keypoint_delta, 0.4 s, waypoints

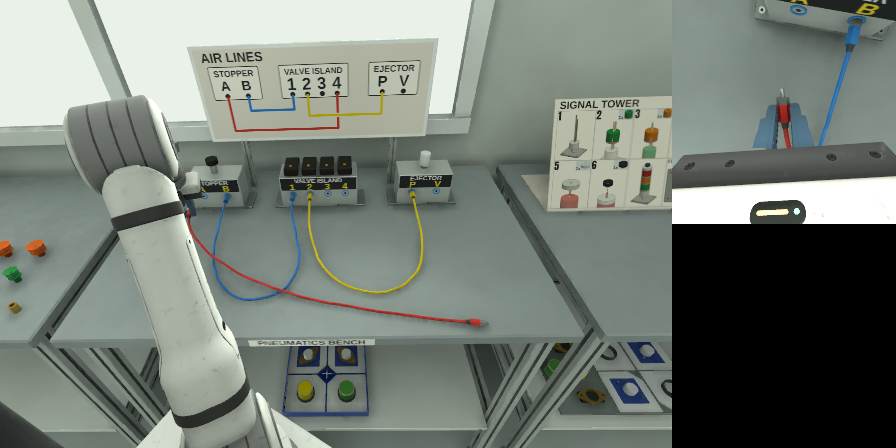R -401 560 737, -7 95 29, 97 0 24, 13. Base. Camera 648, -2 64 77, 100 4 0

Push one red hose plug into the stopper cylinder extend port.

R489523562527501509502501494 B500500500
